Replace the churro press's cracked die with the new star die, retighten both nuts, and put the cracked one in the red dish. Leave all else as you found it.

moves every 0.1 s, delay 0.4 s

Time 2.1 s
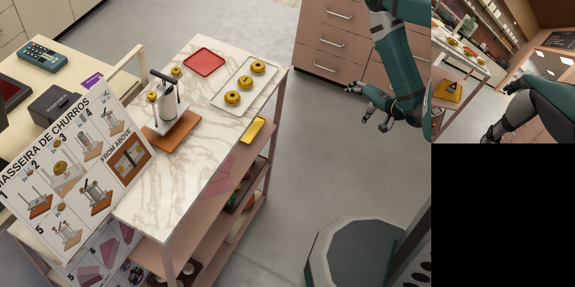C552 R620773508472588539457452577096t515488623i521606624m504606625e617677521

hold
R495496502499499499500
R487490506498497498500
R479483509497495498500
R474479510496494497500
R472476509496493496500
R470474508496493496500
R468471508495492495500
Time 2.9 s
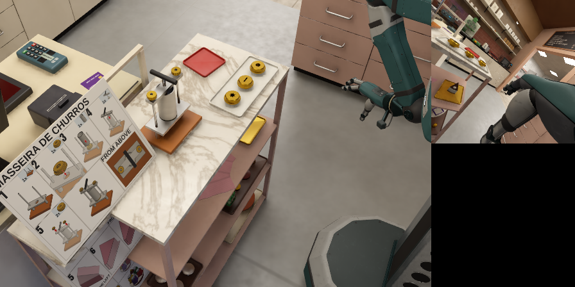C552 R616771510473589537454454576096t515488623i521606624m504606625e615673521

R465468508495492495500
R465466506495492495500
R465465504495493495500
R467464502495493494500
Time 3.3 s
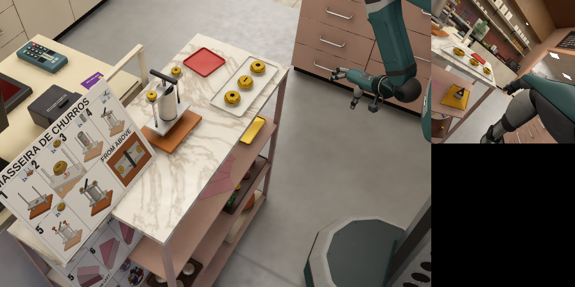C552 R605761513474592529445462574096t515488623i521606624m504606625e608652517

R469462500495493494500
R470460498495493494500
R470460496495493495500
R470460494496493495500
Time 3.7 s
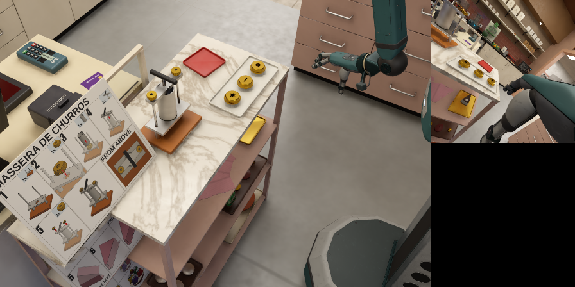C552 R591748515479596520435471570096t515488623i521606624m504606625e606624507

R471460492496493495500
R472461490496493495500
R472461488496492494500
R473462486497492495500
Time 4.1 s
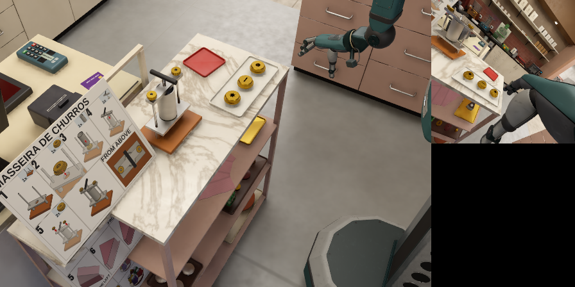C552 R579732514485598512426481565096t515488623i521606624m504606625e613600491

R475464485497493496500
R478467485497494496500
R480469485497494496500
R483472485498495497500
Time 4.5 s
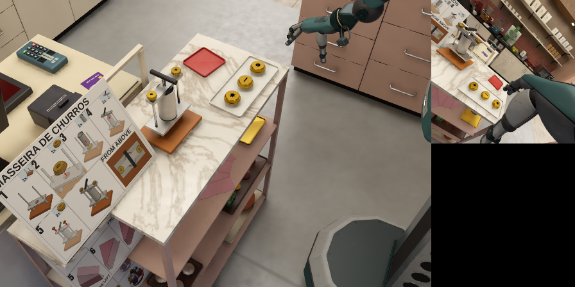C552 R568716510492600506419490557096t515488623i521606624m504606625e624586476

R486474486498495497500
R491481490
R496491495
hold
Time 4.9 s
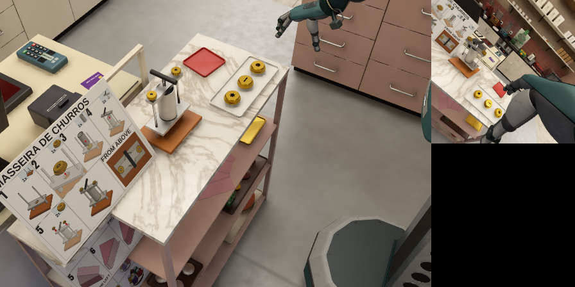C552 R560703504498600502413497550096t515488623i521606624m504606625e632580467

hold
hold
hold
B500500501
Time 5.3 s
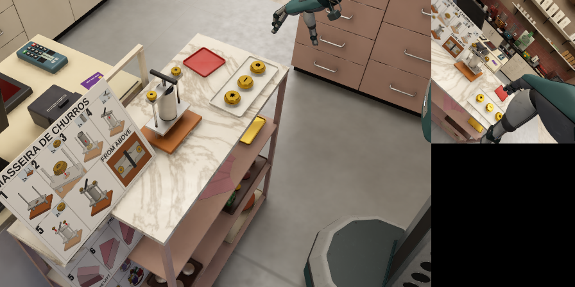C552 R557696501499600500412499547096t515488623i521606624m504606625e636577463

B501500507
B502500517
B503500530
R499500499 B504500542
R499500499500499500500 B506500553
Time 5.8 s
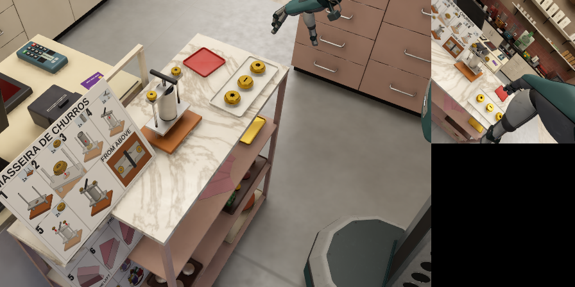C552 R557696501499600500412499547096t515488623i521606624m504606625e636577463

B507500562
B508500570
R500500499 B508501576
B509501581
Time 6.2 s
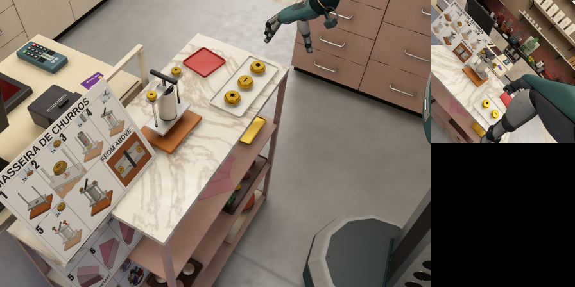C552 R551696490499600500408499539096t515488623i521606624m504606625e633577461

B509501583
B509501583
B509501582
B509501579
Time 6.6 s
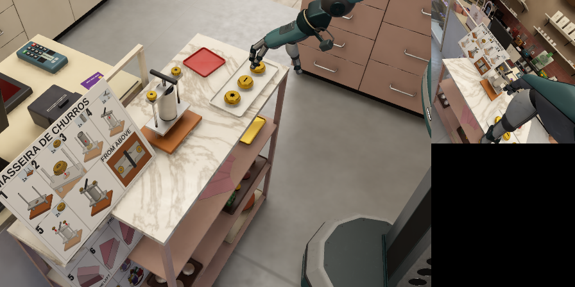C552 R540696465499600500402499519096t515488623i521606624m504606625e627577454

B508501573
B507501567
R500500500500500500500 B506500558
R500500501 B506500549
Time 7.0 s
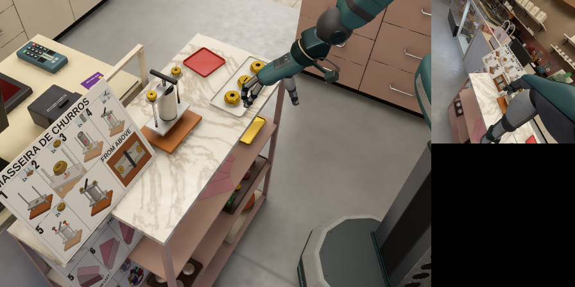C552 R536696435499600500400499495096t515488623i521606624m504606625e623577444

B505500539
B503500527
B501500514
R501499502 B504500504
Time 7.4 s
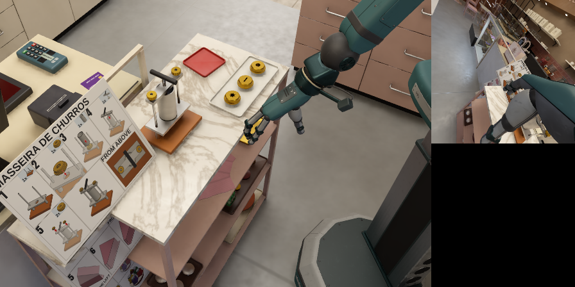C552 R537696411499600500403499477096t515488623i521606624m504606625e621577435

B514500500
R498501500 B529500499
B543500499
R495502498 B554500499
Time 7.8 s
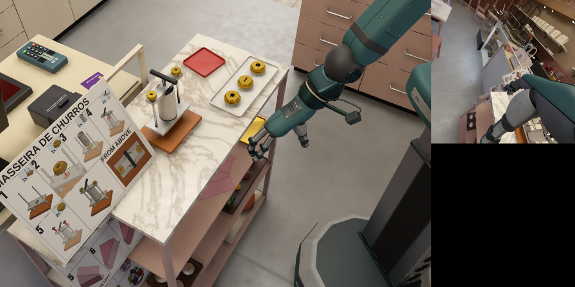C552 R538696402499600500404499470096t515488623i521606624m504606625e620578431

B561500500
B564500500
B562500500
B558500500
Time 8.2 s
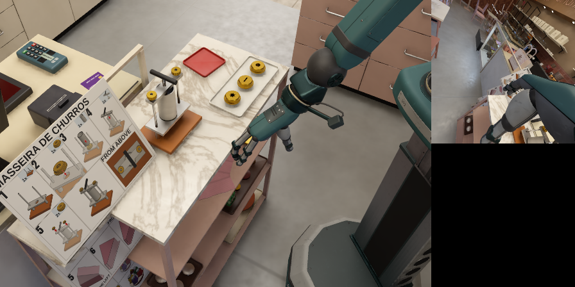C552 R526696398499600500404499471096t515488623i521606624m504606625e611578428

B550500500
B538500500
B524500500
B510500499
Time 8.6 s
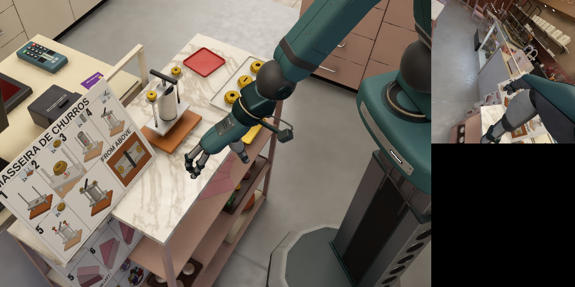C552 R502696390499600500404500471096t515488623i521606624m504606625e587577420

B502500494
B500500484
B502500471
B504500459
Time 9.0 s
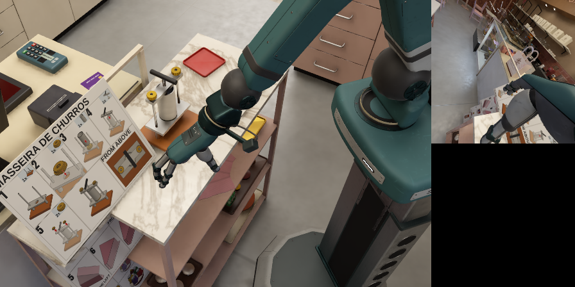C552 R488697385500600500404500471096t515488623i521606624m504606625e571577414

R498501501 B505500449
B506500441
B506500433
B507500426
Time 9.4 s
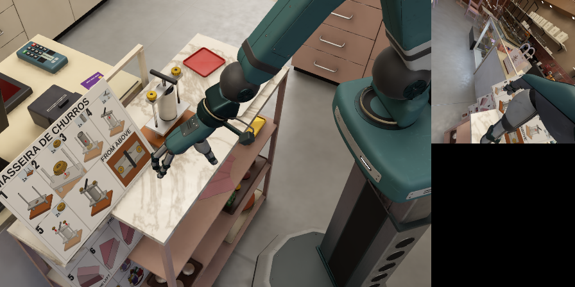C552 R486696392499600500403499476096t515488623i521606624m504606625e570577416

R499500501500501500500 B508499421
B509499418
B509499415
R500500500500500500500 B508499415
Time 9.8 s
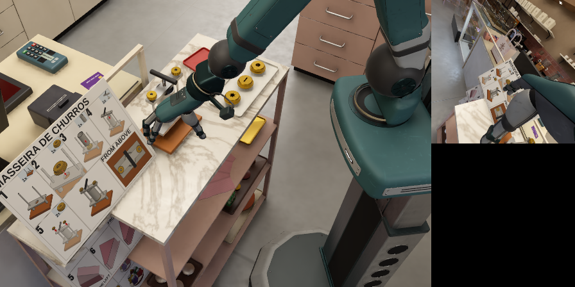C552 R480696414499600500400499493096t515488623i521606624m504606625e566577422

R501500500 B508499416
B508499420
B508499425
B507499431
